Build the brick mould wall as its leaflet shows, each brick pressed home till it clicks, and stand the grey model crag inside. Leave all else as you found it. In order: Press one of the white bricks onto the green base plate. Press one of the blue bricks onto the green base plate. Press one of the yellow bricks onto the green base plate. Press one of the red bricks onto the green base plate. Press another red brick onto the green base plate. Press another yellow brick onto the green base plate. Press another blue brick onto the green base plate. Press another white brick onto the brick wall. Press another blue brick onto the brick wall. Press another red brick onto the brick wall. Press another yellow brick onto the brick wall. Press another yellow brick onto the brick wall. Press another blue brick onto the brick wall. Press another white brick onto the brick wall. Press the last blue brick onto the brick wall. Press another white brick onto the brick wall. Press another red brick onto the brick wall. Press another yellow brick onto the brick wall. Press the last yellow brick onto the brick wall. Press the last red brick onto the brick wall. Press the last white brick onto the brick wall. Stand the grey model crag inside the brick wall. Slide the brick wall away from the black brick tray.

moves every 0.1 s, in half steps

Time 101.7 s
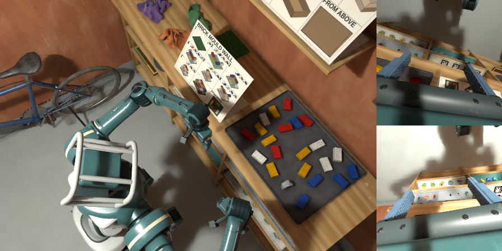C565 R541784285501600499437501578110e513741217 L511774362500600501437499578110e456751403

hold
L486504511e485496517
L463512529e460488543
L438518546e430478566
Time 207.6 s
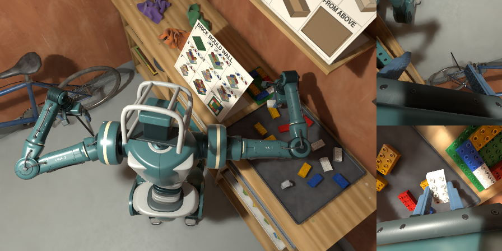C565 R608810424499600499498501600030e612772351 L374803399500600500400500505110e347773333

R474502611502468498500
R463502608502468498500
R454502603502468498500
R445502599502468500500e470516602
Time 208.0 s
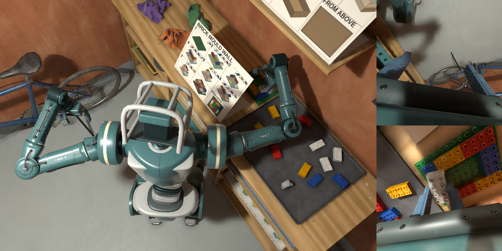C565 R599811450500600499472501596030e609780376 L374803399500600500400500505110e347773333

R438502594502468500500e463506599
R432502587502468500500e459502590
R433506581502470500500
R447516560502478500500
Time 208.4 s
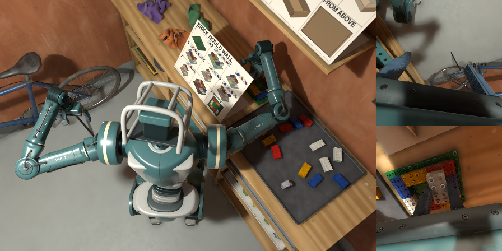C565 R585812468500600499451500587030e600781396 L374803399500600500400500505110e347773333

R466524535502488500500
R483520518502494500500
R493510507500498500500
R498504502
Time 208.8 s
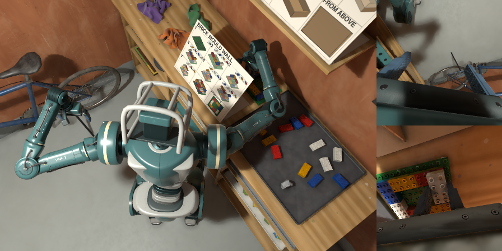C565 R582815471500600500448500585030e597782400 L374803399500600500400500505110e347773333

hold
hold
hold
R500508500498500502500
R502516500496500503500
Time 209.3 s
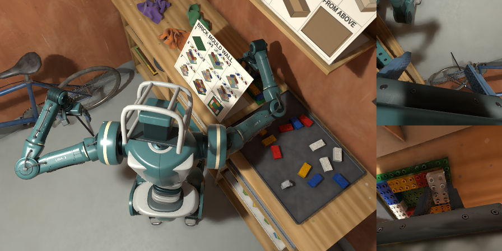C565 R582816471499600499448500585030e597783401 L374803399500600500400500505110e347773333

R502516500
R500510500
hold
R500502500
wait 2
R500512500
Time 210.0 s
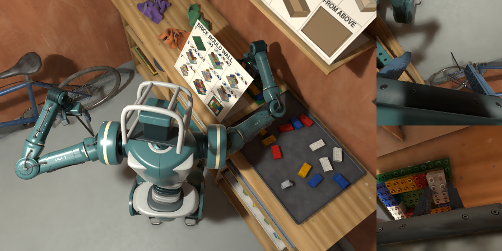C565 R582818471499600498448501585030e596784401 L374803399500600500400500505110e347773333

R500522500
R500528500498500500500
R500534500
R500536500
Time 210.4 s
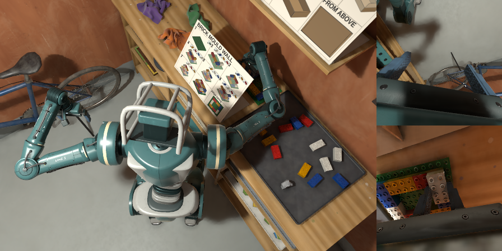C565 R582819471499600499448500585031e597784400 L373803398500600500400500505110e347773333

R500526500
R500516500
R500504500
R500500500
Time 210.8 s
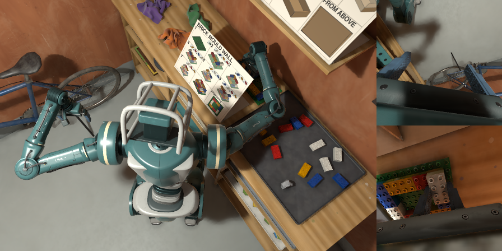C565 R582819471499600499448501585030e596784400 L374803398500600500400500505110e347773333

hold
hold
R500500500498500500515
hold
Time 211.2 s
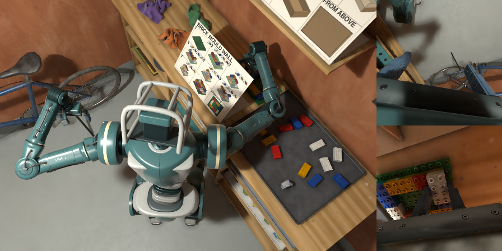C565 R582819471499600498448501585037e596784401 L374802399500600500400500505110e347773333

hold
hold
R500484498
R503458495
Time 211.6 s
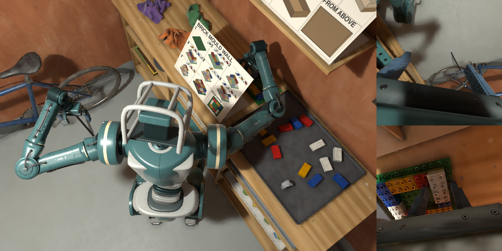C565 R582817471499600498448501585045e596784401 L374802399500600500400500505110e347773333

R516448478502498500500e515474483
R534460448e537468450
R550482423500498500500
R555498411
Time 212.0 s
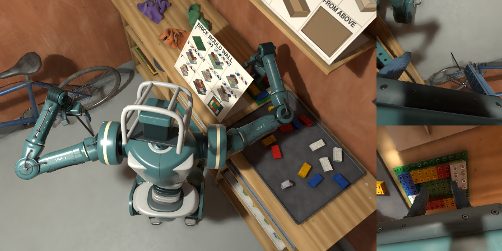C565 R590810459499600499446501584045e602779392 L374803399500600500400500505110e347773333

R557504407498496500500
R554502405500496500500
R550500406500496500500
R549500402500496500500
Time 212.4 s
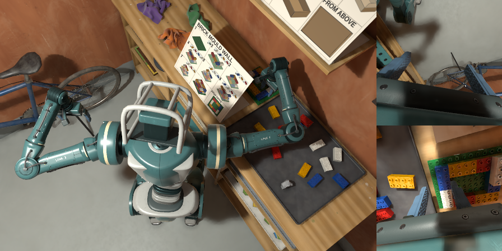C565 R601810439499600499444501583045e610777370 L374802399500600500400500505110e347773333

R549500402
R549500402498498500500
R547500403500496500500
R544500403500496500500
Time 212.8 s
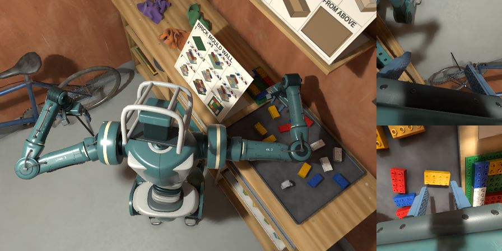C565 R612811418499600499442500581045e611772347 L374803399500600500400500505110e347773333

R543498401
R545498401500498500500
R545500399500496500500
R542500397500496500500e462484414
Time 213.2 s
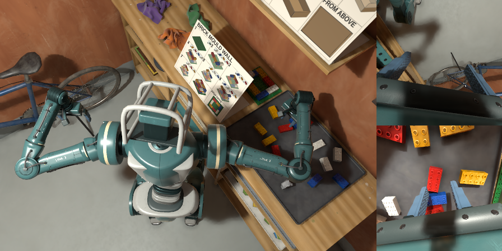C565 R621811397499600499440500580045e606766327 L374803399500600500400500505110e347773333

R541500400500496500500e462496422
R541500400
R541500400500498498500
R539500400500496498500
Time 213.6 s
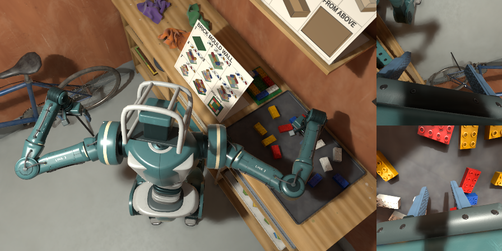C565 R630811375500600500438500579045e597765310 L374803399500600500400500505110e347773333

R539498400
R540500398500496500500
R540500396500496498500
R538500398e467508466
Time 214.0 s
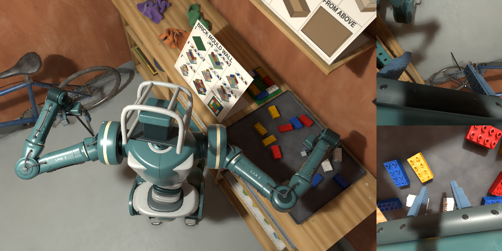C565 R638811354500600500436500577045e588764300 L374803399500600500400500505110e347773333

R537500401498498498500e470508471
R535502401500496500500e472508475
R529508414
R523516434500498498500
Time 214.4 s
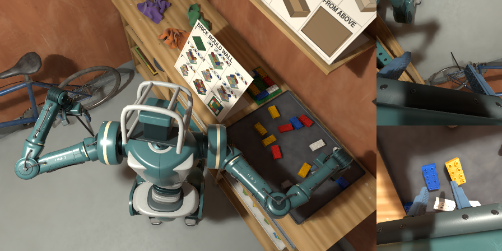C565 R645812334499600501434499575045e582766294 L374802399500600500400500505110e347773333

R514518460
R507508484
hold
hold
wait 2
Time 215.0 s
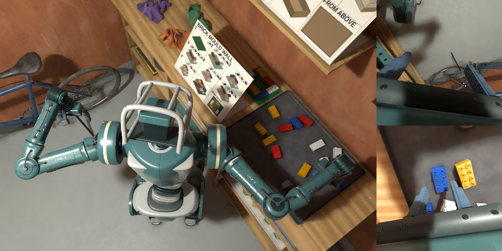C565 R646814331500600500434500575045e581767293 L374803399500600500400500505110e347773333

hold
R500500502
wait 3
R498518502500504500500
R497536505500508500500
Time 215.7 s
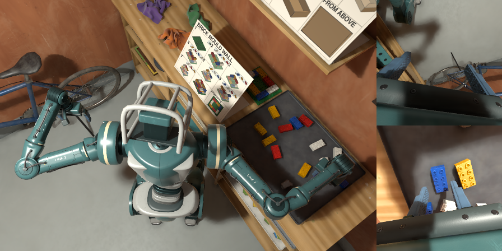C565 R646815331500600500435500576045e581767293 L374803399500600500400500505110e347773333

R497546505
R498544502
R500534500
R500522500
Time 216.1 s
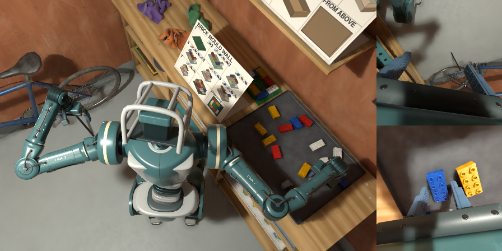C565 R646824332500600500437500577045e581771293 L374803399500600500400500505110e347773333

R500510500
hold
hold
R500500500500500500477
hold
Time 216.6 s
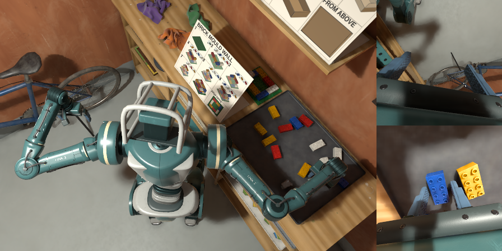C565 R646825332500600500437500577045e581771293 L374803399500600500400500505110e347773333

hold
hold
hold
hold
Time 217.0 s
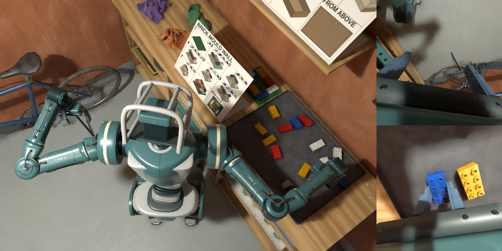C565 R646825332500600500437500577030e581771293 L374803399500600500400500505110e347773333

R498482502
R497450505
R491438526500492500500
R477452560498480502500
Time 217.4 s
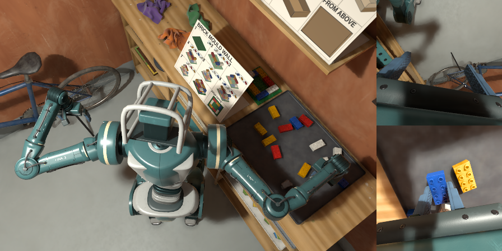C565 R645817334500600500435500576030e581768293 L374803399500600500400500505110e347773333

R467472590498472502500
R463486599500468500500
R461494600502468500500e532506528
R460496602502468502500e538508535
